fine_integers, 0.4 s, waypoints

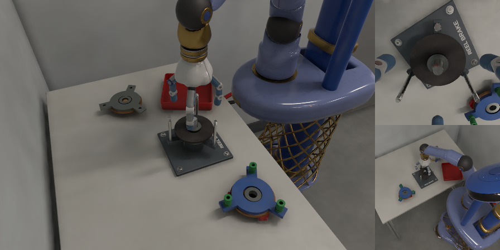R 457 210 152, 0 0 -100, -52 85 0, 116, tips 0 -66 146, 57 33 147, -57 33 147. Camera 673 758 647, -25 -68 -69, -94 35 -1
45728,20981,15183,-8500,30233,-50,11571,0,-6574,14620,5702,3324,14682,-5691,3306,14668

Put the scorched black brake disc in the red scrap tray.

45506,20950,7845,-8505,30246,9,11619,0,-6531,14617,5697,3385,14673,-5727,3344,14658
